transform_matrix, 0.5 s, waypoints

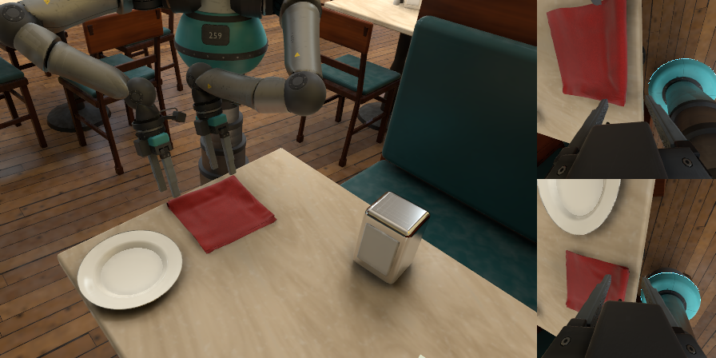R 312 -85 797, 25 24 -94, -66 -67 -34, 56. L 209 28 796, 24 23 -94, -65 -68 -33, 68. Camera 1052 160 1429, -79 -1 -62, -5 100 5
right matrix: 0.712 -0.658 0.246 0.312 -0.702 -0.670 0.240 -0.085 0.007 -0.344 -0.939 0.797; gripper: 0.056
left matrix: 0.718 -0.655 0.235 0.209 -0.696 -0.679 0.235 0.028 0.006 -0.332 -0.943 0.796; gripper: 0.068

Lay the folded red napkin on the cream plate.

right matrix: 0.712 -0.658 0.246 0.311 -0.702 -0.670 0.240 -0.084 0.007 -0.344 -0.939 0.778; gripper: 0.053
left matrix: 0.718 -0.656 0.230 0.208 -0.696 -0.680 0.231 0.030 0.005 -0.326 -0.945 0.778; gripper: 0.064
